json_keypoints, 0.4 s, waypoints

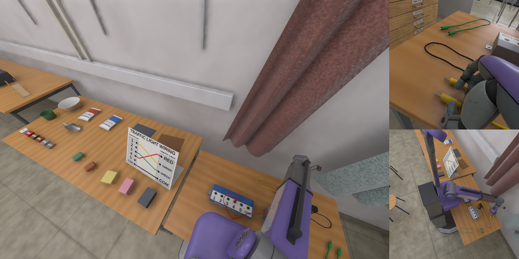R 537 -362 22, 4 -43 -90, -100 -7 -1, 8, tips 17 28 104, 18 67 105, 6 36 86, -8 31 78, -18 33 70. Base. Head 23 49. Camera 28 200 927, 61 26 -75, 39 -92 0
{"arm": {"points": [532.3, -310.5, 129.7, 551.5, -361.3, 21.8, 523.4, -363.2, 21.3], "thumb": [17.5, 28.3, 104.1], "index": [17.7, 67.0, 104.9], "middle": [6.5, 36.0, 86.5], "ring": [-8.3, 31.4, 78.4], "little": [-18.4, 32.6, 70.3]}, "base": [0.0, 0.0, 0.000], "head": [0.401, 0.849]}

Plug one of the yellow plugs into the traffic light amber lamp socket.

{"arm": {"points": [532.2, -318.8, 118.0, 549.8, -368.1, 9.2, 521.7, -369.9, 9.1], "thumb": [17.9, 27.6, 103.9], "index": [17.7, 67.2, 104.8], "middle": [6.4, 36.1, 86.7], "ring": [-8.3, 31.1, 77.8], "little": [-18.3, 32.6, 69.8]}, "base": [0.1, 0.0, 0.000], "head": [0.399, 0.849]}
